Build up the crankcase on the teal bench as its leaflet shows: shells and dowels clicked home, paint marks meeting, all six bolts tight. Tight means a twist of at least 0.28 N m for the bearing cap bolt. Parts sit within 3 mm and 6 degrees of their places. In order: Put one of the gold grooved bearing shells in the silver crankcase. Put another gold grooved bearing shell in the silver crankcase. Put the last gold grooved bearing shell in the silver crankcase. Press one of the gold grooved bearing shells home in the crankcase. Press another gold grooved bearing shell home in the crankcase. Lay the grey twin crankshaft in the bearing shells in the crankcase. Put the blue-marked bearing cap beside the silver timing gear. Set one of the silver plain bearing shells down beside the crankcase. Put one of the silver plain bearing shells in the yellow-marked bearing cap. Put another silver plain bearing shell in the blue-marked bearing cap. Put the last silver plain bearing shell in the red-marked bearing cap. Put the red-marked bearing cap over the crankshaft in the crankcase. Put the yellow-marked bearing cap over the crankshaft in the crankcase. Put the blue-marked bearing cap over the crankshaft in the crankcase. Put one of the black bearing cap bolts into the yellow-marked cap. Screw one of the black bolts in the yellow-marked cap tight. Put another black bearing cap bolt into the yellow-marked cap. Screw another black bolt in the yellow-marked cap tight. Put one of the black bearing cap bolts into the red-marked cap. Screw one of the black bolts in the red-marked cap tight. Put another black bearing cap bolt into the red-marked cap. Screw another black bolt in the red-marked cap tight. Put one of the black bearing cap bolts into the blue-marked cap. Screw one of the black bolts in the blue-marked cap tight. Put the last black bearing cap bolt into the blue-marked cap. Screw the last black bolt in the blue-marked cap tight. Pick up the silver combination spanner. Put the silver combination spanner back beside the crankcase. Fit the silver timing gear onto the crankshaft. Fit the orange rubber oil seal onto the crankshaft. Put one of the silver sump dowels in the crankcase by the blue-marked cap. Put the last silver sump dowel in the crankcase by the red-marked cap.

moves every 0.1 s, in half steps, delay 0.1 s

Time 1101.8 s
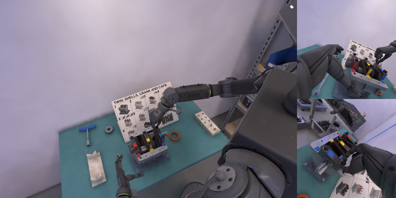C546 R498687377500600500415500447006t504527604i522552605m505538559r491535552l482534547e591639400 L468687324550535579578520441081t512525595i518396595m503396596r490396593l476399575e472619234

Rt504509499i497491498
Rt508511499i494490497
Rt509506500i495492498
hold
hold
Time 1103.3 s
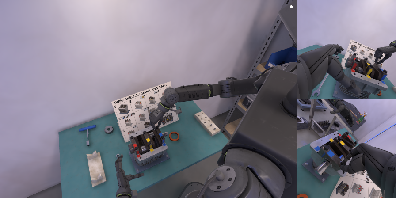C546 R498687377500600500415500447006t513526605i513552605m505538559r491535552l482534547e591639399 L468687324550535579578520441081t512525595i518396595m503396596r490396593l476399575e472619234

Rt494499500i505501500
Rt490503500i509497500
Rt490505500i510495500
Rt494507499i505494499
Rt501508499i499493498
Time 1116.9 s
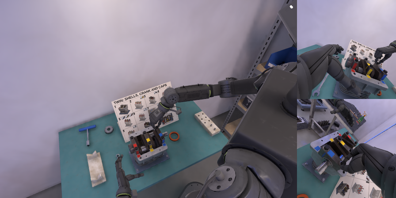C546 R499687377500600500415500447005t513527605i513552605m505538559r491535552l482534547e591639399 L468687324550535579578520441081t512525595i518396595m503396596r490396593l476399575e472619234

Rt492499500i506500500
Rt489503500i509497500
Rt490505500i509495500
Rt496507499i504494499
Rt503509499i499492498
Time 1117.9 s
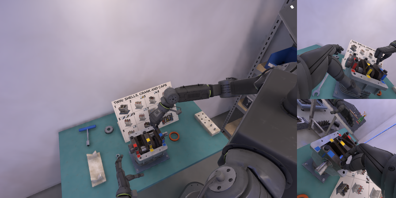C546 R498687377500600500415500447000t505532605i521548606m505538559r491535552l482534547e591639399 L468687324550535579578520441081t512525595i518396595m503396596r490396593l476399575e472619234

Rt509507497i496492496
Ri496491496
Rt508509497
Ri497490496
Rt506511496
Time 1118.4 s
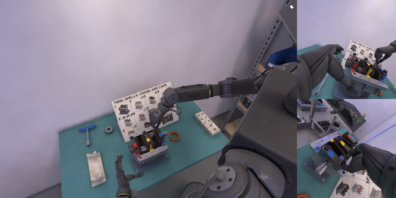C546 R498687377500600500415500447002t510529605i516550605m505538559r491535552l482534547e591639399 L468687324550535579578520441081t512525595i518396595m503396596r490396593l476399575e472619234

Rt503500500i499500500
Rt502498500i500502500
Rt502496500i500504500
Rt500497499
Rt495498499i504502499
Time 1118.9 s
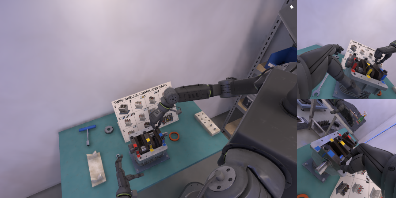C546 R499687377500600500415500447005t513527605i513552605m505538559r491535552l482534547e591639399 L468687324550535579578520441081t512525595i518396595m503396596r490396593l476399575e472619234

Rt490502500i508498500
Rt489505500i510496500
Rt493506500i506495500
Rt500508499i501493499
Rt506510499i496490498
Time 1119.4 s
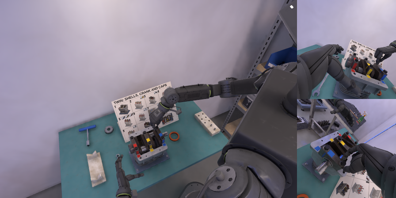C546 R499687377500600500415500447003t502529605i523551605m505538559r491535552l482534547e591639399 L468687324550535579578520441081t512525595i518396595m503396596r490396593l476399575e472619234

Rt509510499i495489497
Rt509505499i496492497
hold
Ri496492497
Rt508507498
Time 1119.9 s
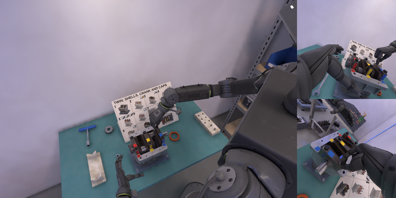C546 R498687377500600500415500447000t506532605i521548605m505538559r491535552l482534547e591639399 L468687324550535579578520441081t512525595i518396595m503396596r490396593l476399575e472619234

Rt508507497i496491496
Rt508508497i496491496
Rt508509497
hold
Rt506511496
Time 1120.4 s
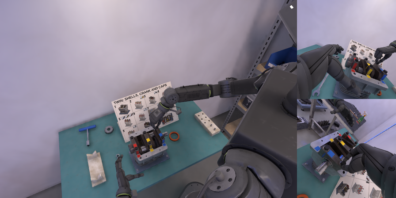C546 R498687377500600500415500447002t510529605i514550605m505538559r491535552l482534547e591639399 L468687324550535579578520441081t512525595i518396595m503396596r490396593l476399575e472619234

Rt503499500i499501500
Rt502496500i499504500
Rt501496500
Rt497497499i503502499
R502500500t492500500i507500500
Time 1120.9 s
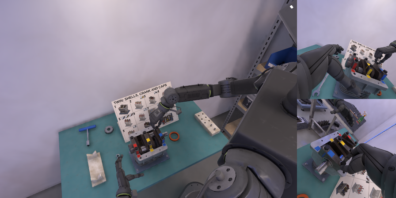C546 R499687377500600500415500447006t513526605i513553605m505538559r491535552l482534547e591639399 L468687324550535579578520441081t512525595i518396595m503396596r490396593l476399575e472619234

Rt489504500i510497500
Rt491505500i509495500
Rt497507499i503494499
Rt504509499i497491498
Rt508511498i494490497
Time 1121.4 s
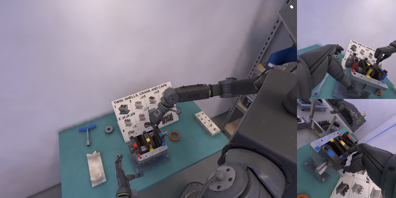C546 R498687377500600500415500447001t502529604i524549605m505538559r491535552l482534547e591639399 L468687324550535579578520441081t512525595i518396595m503396596r490396593l476399575e472619234

Rt509506500i495492498
hold
Rt509506499
Rt508507498i497492497
Rt508507497i496492496
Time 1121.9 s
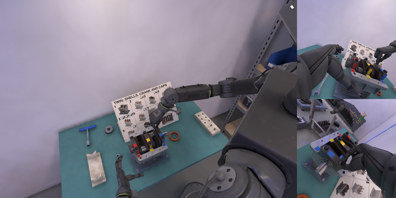C546 R498687377500600500415500447000t506532605i520549605m505538559r491535552l482534547e591639399 L468687324550535579578520441081t512525595i518396595m503396596r490396593l476399575e472619234

Rt508508497i496491496
Rt508509497
Ri498490496
Rt507511496
Rt503500500i498500500
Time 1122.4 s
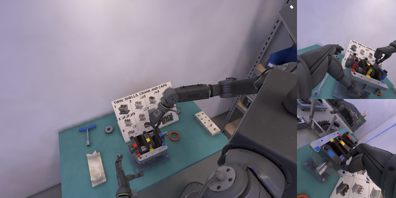C546 R498687377500600500415500447002t510529605i515550605m505538559r491535552l482534547e591639399 L468687324550535579578520441081t512525595i518396595m503396596r490396593l476399575e472619234

Rt502497500i499503500
Rt502496500i499504500
Rt499497499i501503499
Rt494499500i505501500
Rt490502500i509498500
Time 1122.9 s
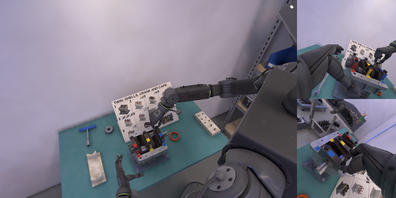C546 R498687377500600500415500447008t513525605i513554605m505538559r491535552l482534547e591639399 L468687324550535579578520441081t512525595i518396595m503396596r490396593l476399575e472619234

Rt490505500i510495500
Rt495506499i506494499
Rt502508499i500493499
Rt507510499i495490498
Rt508510498i494490497
